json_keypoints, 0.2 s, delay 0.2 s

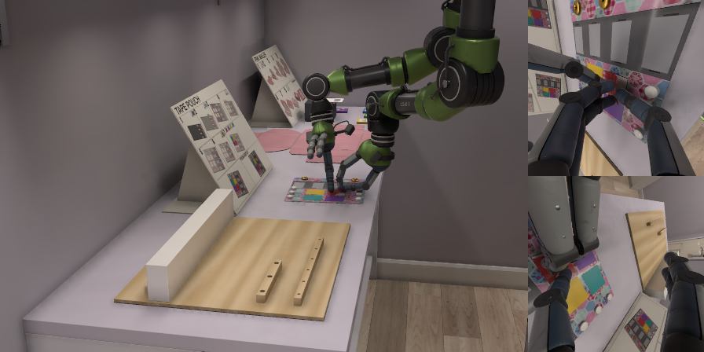R 453 49 76, -26 76 -60, 7 63 77, 126, tips 0 -74 146, 12 74 147, -12 74 147. L 410 1 25, 65 15 -74, -73 -17 -67, 0, tips 0 7 146, 12 -10 147, -12 -7 146. Base. Camera -81 1583 562, 40 -87 -29, -91 -41 -3
{"right": {"points": [483.4, -41.9, 147.5, 447.6, 3.5, 19.5, 457.9, 95.4, 132.6], "thumb": [0.0, -73.8, 146.1], "index": [11.5, 73.6, 146.9], "middle": [-11.5, 73.6, 146.8]}, "left": {"points": [332.1, -17.6, 114.2, 402.8, -0.7, 18.2, 417.3, 2.6, 31.5], "thumb": [0.0, 7.2, 145.6], "index": [11.5, -9.8, 147.1], "middle": [-11.5, -7.0, 145.7]}, "base": [0.0, 0.0, 0.000]}

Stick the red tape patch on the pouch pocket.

{"right": {"points": [482.6, -44.1, 142.4, 447.1, 2.6, 14.9, 456.8, 93.2, 128.5], "thumb": [0.0, -88.1, 138.2], "index": [11.5, 73.3, 146.2], "middle": [-11.5, 73.0, 146.3]}, "left": {"points": [331.5, -18.1, 113.8, 402.1, -1.2, 17.8, 416.6, 2.2, 31.1], "thumb": [0.0, 8.2, 145.1], "index": [11.5, -10.2, 147.1], "middle": [-11.5, -6.7, 145.7]}, "base": [0.1, -0.1, 0.000]}
